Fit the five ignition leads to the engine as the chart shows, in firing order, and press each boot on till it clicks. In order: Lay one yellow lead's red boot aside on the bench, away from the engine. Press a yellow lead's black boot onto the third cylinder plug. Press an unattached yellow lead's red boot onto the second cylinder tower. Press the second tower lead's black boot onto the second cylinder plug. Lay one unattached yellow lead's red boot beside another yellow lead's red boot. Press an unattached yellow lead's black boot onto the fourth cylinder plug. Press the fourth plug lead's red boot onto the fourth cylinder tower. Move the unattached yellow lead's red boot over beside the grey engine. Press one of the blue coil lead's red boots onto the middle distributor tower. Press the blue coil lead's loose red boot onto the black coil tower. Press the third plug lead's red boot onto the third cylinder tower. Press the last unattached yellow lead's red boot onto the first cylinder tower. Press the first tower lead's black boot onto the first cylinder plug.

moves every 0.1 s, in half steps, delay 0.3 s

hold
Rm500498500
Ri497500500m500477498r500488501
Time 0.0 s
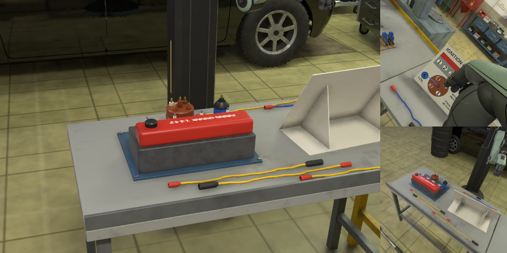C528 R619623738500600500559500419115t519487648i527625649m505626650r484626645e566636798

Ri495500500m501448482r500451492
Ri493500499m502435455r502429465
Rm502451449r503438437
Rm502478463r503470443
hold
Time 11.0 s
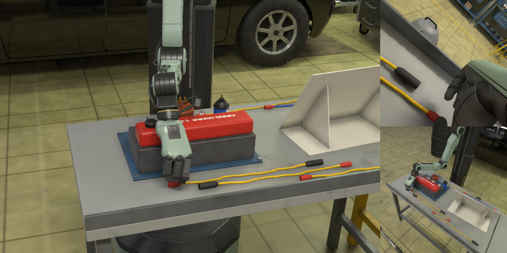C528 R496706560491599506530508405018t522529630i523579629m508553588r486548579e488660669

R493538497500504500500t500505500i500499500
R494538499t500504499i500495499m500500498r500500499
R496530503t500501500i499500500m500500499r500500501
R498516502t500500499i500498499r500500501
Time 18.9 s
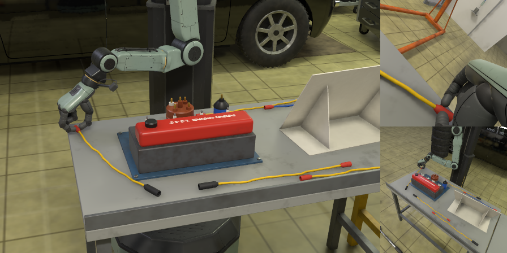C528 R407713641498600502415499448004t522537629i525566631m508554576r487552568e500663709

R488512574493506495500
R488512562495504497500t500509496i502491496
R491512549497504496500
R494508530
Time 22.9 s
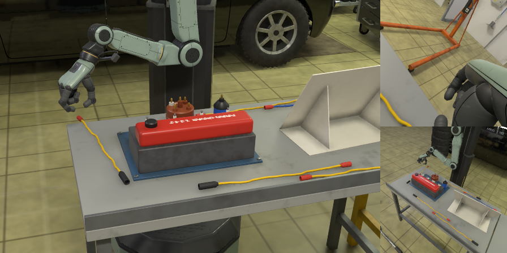C528 R413694638505600495428500431018t522530629i523582630m508552590r487549579e500664706

R555492389498472498500
R558492391498472498500
R556490391498472500500
R554486391498474500500
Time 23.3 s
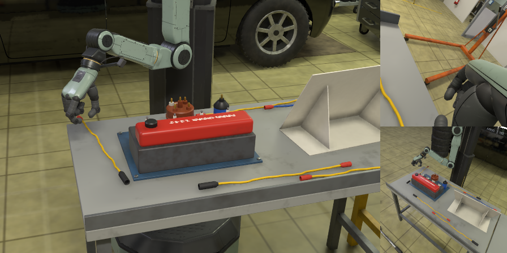C528 R423691612505600496445500417018t522530629i523582630m508552590r487549579e490664701

R556486391498474500500
R560488392498474500500
R565488399498474502500
R569488405498474502500
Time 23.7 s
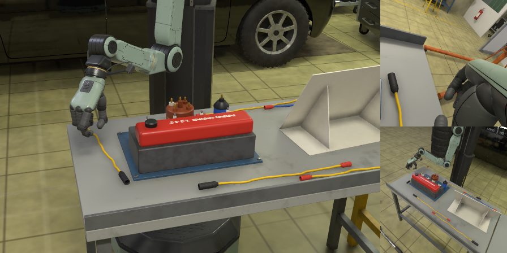C528 R435689589505600498463500407018t522530629i523582630m508552590r487549579e482664690

R573490408498474502500
R578490409498474502500
R585492414498474502500
R591496425498474502500
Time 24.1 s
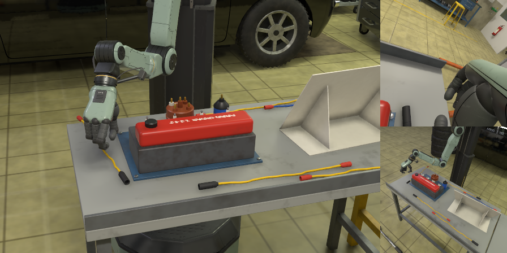C528 R449686567504600499482500402018t522530629i523582630m508552590r487549579e478660674

R602504447498476502500
R614510467496478503500
R618516490496480503500
R617520513498482502500
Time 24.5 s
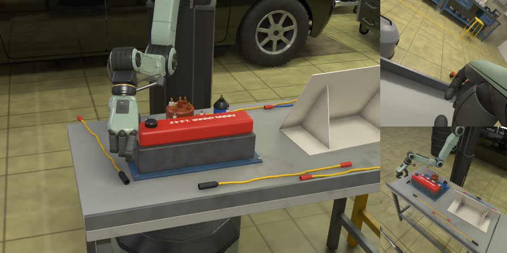C528 R468685549501600500501500400018t522530629i523582630m508552590r487549579e479656660

R614526528498482502500
R609528535498484500500
R610536541498484500500
R605542544498484500500
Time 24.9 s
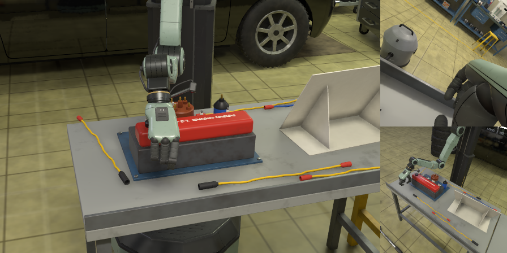C528 R494689548498600499516500401018t522530629i523582630m508552590r487549579e487656659

R583544538498488500500
R557542527498492500500
R526542515500496498500
R505538503
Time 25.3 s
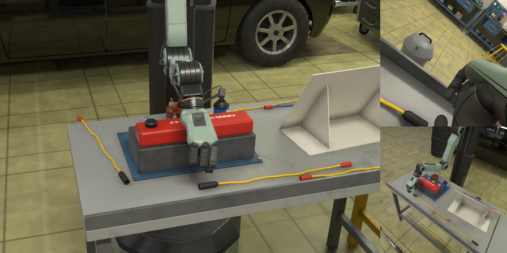C528 R517697557497600498528499404018t522530629i523582630m508552590r487549579e493659668

R498524500
hold
R500500500
hold
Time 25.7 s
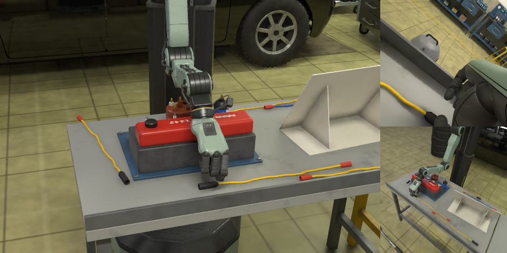C528 R522706560497600497530498405018t522530629i523582630m508552590r487549579e494660672

R500504498t500501500i500499500
R496524499502500502500t500503499i500498499m500500499
R494544499t500501500i500499500m499500500
R496546499502500502500m499500500
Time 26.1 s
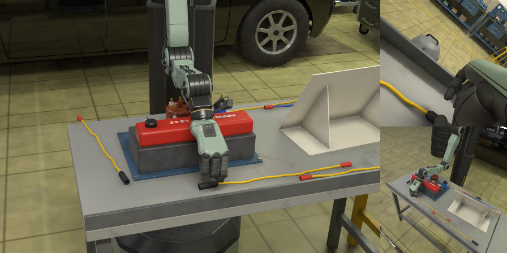C528 R522706560497600497530498405018t522530629i523582630m508552590r487549579e494660672

R498536498m500500501
R498518498
hold
hold
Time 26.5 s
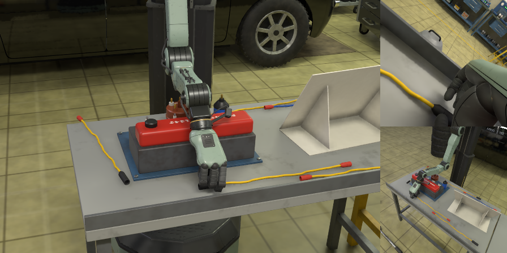C528 R521715559496600499530500405016t522532629i523581630m507552589r487549579e494660672

hold
hold
R500502500
hold
R500502500
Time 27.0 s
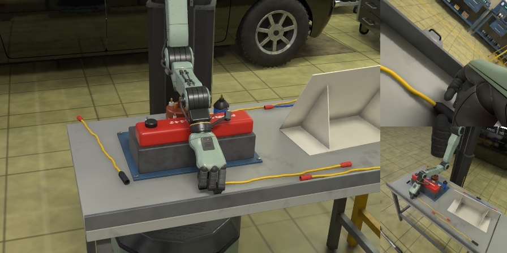C528 R521716559496600499530500405016t522532629i523581630m508552590r487549579e494660672

R500502500t500502500i500499500
Rt500505499i500495500
hold
Rt500499500i500495500
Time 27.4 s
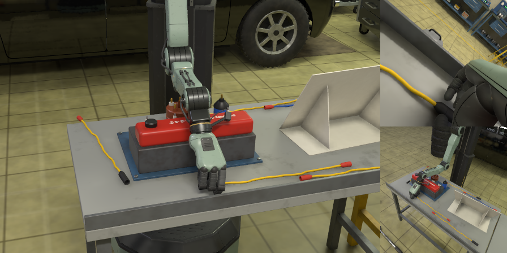C528 R521716559496600499530500405016t522531629i523581630m508552590r487549579e494660672

Ri500495500
Ri500495500
Ri500495500
Ri500495500
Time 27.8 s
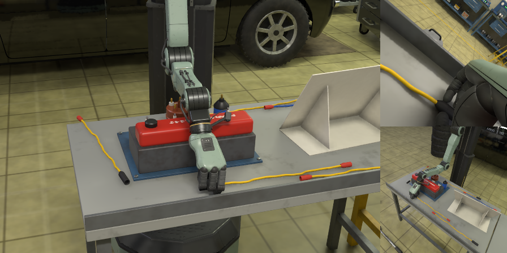C528 R521716559496600499530500405011t522534628i523576630m508552590r487549579e494660672

Ri500495500
Ri500495500
Ri500495500
Rt500502499i500499499m500500499
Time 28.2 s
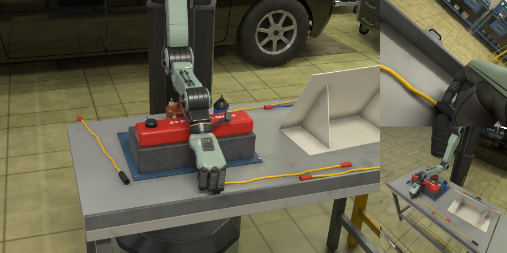C528 R521716559496600499530500405010t522532629i524570631m508552590r487549579e494660672

R500502500t501504499i501498498m500500497r500500498
R500504500m500499496r500500496
Rt501504499i501497498m500500496
R500504500t500503499m500500496r500500496
